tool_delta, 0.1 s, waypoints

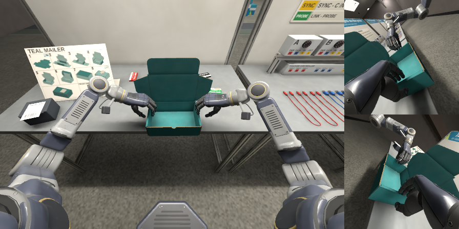R 149 452 404, -26 95 15, -93 -29 24, 28, tips 15 25 124, 21 68 125, 4 69 125, -13 68 122, -28 71 109. L -118 461 405, 25 97 5, -96 26 -11, 28, tips 15 -26 124, 21 -68 125, 4 -68 125, -12 -68 121, -28 -71 109. Base. Head 0 49. Camera 1401, 0 75 66, 100 0 0

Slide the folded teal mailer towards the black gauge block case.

R501495515504503499501t501499499i500499500m500503504r500500500l500500501 L499506480500493486501t500499500i500500500m500500500r500500500l500500500 B501500500 E500500
